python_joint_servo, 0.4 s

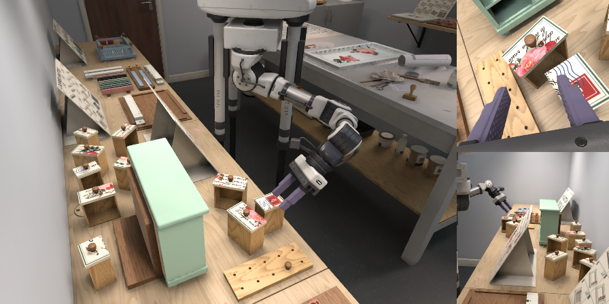R joints -80 75 72 92 70 78 62, 762 193 154, 36 -61 -70, -92 -38 -14, 55. Torso joints 667. Base. Camera 1406 208 718, -81 -20 -55, -24 97 0
arm.servo_j([-1.394, 1.302, 1.264, 1.602, 1.230, 1.369, 1.077])
arm.gripper.move(0.055)
torso.move(0.667)
base.move(0.000, 0.000, 0.000)

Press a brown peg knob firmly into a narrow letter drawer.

arm.servo_j([-1.231, 1.460, 1.305, 1.427, 1.290, 1.495, 1.204])
arm.gripper.move(0.047)
